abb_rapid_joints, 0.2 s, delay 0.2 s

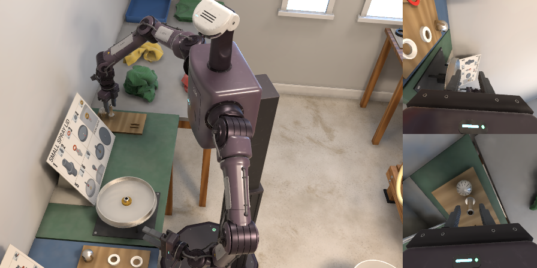R joints 70 68 -115 60 -47 14 -49, 395 -587 85, -1 0 -100, -68 -73 0, 44. L joints 17 61 -105 86 71 31 -27, 348 226 161, 74 -67 0, 0 0 100, 41. Torso joints 933. Base. Camera 440 1072 1476, -22 -69 -69, -97 25 5
T_ROB_R: MoveAbsJ [69.9,68.3,-115.4,59.7,-47.3,13.7,-48.6], vmax, fine, tool0;
T_ROB_R: g_MoveTo 43.9;
T_ROB_L: MoveAbsJ [17.0,61.3,-104.6,85.6,71.1,30.6,-26.9], vmax, fine, tool0;
T_ROB_L: g_MoveTo 40.9;
Set_torso [933.2];
Set_base [0.0,0.0,0.0];

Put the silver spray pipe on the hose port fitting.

T_ROB_R: MoveAbsJ [63.7,61.1,-118.7,50.9,-39.4,18.5,-45.1], vmax, fine, tool0;
T_ROB_L: MoveAbsJ [16.9,61.2,-104.5,85.5,71.2,30.7,-26.9], vmax, fine, tool0;
